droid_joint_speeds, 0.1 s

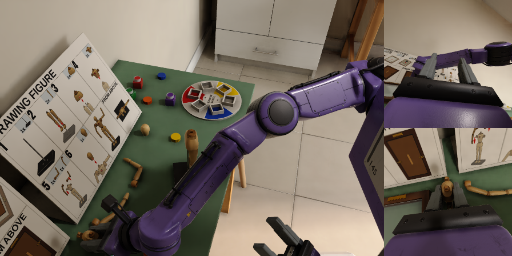R joints 92 -15 51 38 44 68 76, 741 12 37, 78 -26 -57, -32 -95 0, 28. L joints 65 47 58 129 -134 114 88, 370 75 154, 64 -33 69, -52 -85 8, 52. Torso joints 606. Base. Camera 527 435 807, -2 -71 -71, -100 2 0

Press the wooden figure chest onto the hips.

[0.00, 0.00, 0.00, 0.00, 0.00, 0.00, 0.00, 0.81, 0.00, 0.00, 0.00, 0.00, 0.00, 0.00, 0.00, 0.45, 0.000, 0.000, 0.000, 0.00]
